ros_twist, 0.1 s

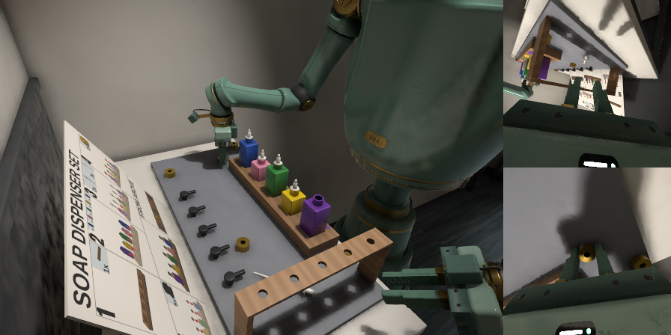R 380 -345 27, 0 0 -100, -34 -94 0, 29. L 358 248 116, 52 -67 -53, 79 62 -1, 23. Base. Camera 687 368 493, -42 -73 -54, -88 48 4

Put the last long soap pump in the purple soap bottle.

right_twist: {linear: {x: 0.000, y: 0.000, z: 0.000}, angular: {x: 0.00, y: 0.00, z: 0.00}}
right_gripper: {position: 0.000}
left_twist: {linear: {x: 0.010, y: -0.049, z: -0.105}, angular: {x: -0.15, y: -0.14, z: 0.04}}
left_gripper: {position: 0.023}
cmd_vel: {linear: {x: 0.000, y: 0.000}, angular: {z: 0.00}}
